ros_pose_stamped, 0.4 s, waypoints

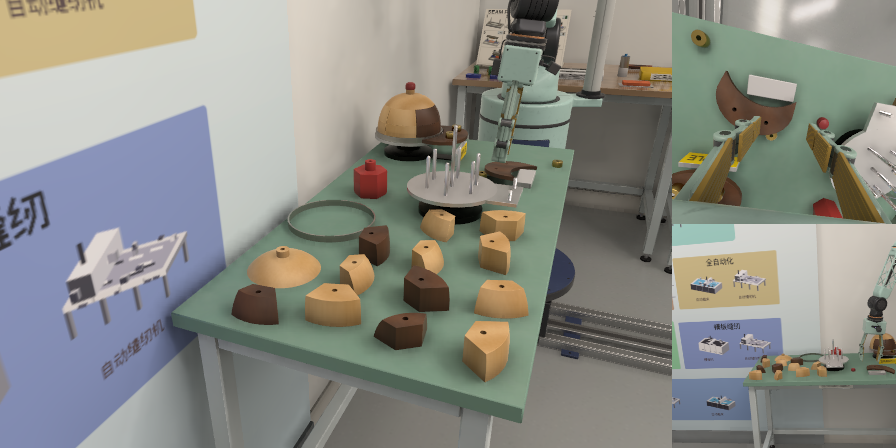R 578 -161 88, 7 -12 -99, 96 -24 10, 86. Base. Camera 1923 -396 512, -90 -12 -43, -12 99 -2
pose: {position: {x: 0.5782, y: -0.1612, z: 0.0878}, orientation: {x: 0.789, y: 0.611, z: -0.007, w: 0.068}}
gripper: {position: 0.0861}
base: {forward: 0.0000, left: 0.0000, turn_left: 0.000}

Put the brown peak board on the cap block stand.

pose: {position: {x: 0.5594, y: -0.1586, z: 0.0891}, orientation: {x: 0.602, y: 0.797, z: -0.028, w: 0.041}}
